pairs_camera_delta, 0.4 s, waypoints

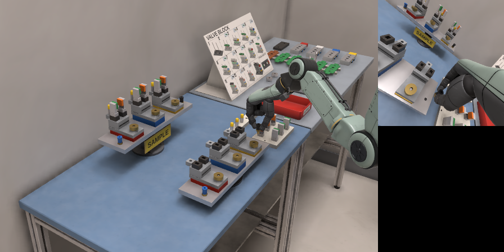R 239 -3 1587, 0 86 51, -82 -29 50, 0, tips 19 43 148, 21 70 149, 9 53 76, -13 51 68. Base. Camera 1763, 0 -87 -50

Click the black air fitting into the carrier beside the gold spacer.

position x=-1 y=+26 z=-3 rotation rx=-0.4 ry=-1.0 rz=-0.3 grip=+1 thumb thumb_x=+2 thumb_y=+17 thumb_z=-6 index index_x=+2 index_y=-16 index_z=-6 middle middle_x=+0 middle_y=+1 middle_z=-1 ring ring_x=+0 ring_y=+0 ring_z=+0 | base forward=+0 left=+0 turn_left=+0.0
